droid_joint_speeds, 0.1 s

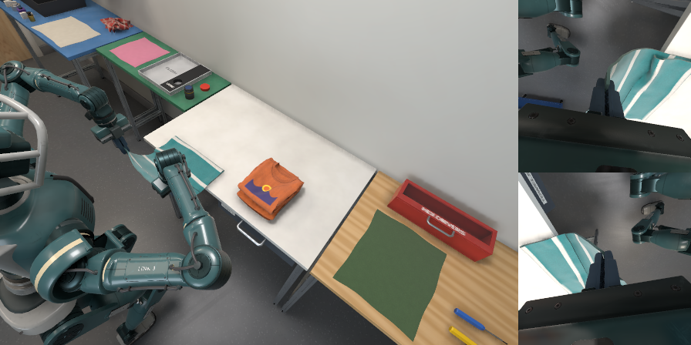R joints 120 54 -101 125 114 -79 -21, 355 -151 933, 4 21 -98, -100 0 -4, 3. L joints 115 49 -96 124 113 -79 -16, 352 121 932, 2 -23 -97, 100 0 2, 3. Torso joints 251. Base. Camera 128 -620 1690, 51 33 -80, 63 -77 9

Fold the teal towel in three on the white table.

[0.00, -0.12, 0.06, -0.29, 0.07, -0.10, -0.14, 0.95, 0.02, -0.08, 0.05, -0.28, 0.08, -0.13, -0.17, 0.99, 0.000, 0.000, 0.000, 0.00]
